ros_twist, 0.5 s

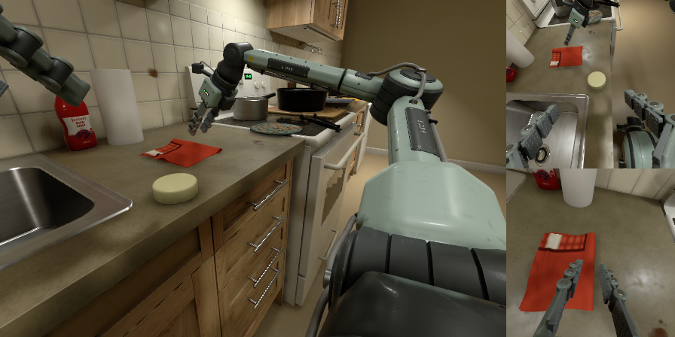R 603 -531 980, 65 -4 -76, -6 -100 -1, 33. L 428 -154 1102, 17 -68 -71, -97 -24 0, 116. Camera 118 -78 1119, 50 -77 -39, -84 -55 0

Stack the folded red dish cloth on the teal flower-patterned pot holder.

right_twist: {linear: {x: -0.017, y: -0.014, z: -0.001}, angular: {x: -0.01, y: -0.02, z: 0.02}}
right_gripper: {position: 0.033}
left_twist: {linear: {x: 0.000, y: 0.000, z: 0.000}, angular: {x: 0.00, y: 0.00, z: 0.00}}
left_gripper: {position: 0.116}
